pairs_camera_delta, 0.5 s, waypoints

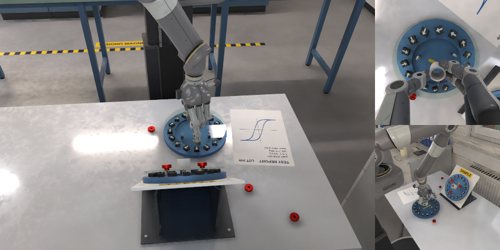R 22 -15 1161, 0 76 66, 43 59 -68, 27, tips 0 -27 175, 30 11 178, 0 24 178, -30 95 177. Base. Camera 1600, 1 -73 -69

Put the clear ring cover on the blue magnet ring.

position x=-1 y=+5 z=+5 grip=-15 thumb thumb_x=+0 thumb_y=+17 thumb_z=-6 index index_x=+0 index_y=-11 index_z=-5 middle middle_x=+0 middle_y=-17 middle_z=-6 ring ring_x=+0 ring_y=+0 ring_z=+0 | base forward=+0 left=+0 turn_left=+0.0
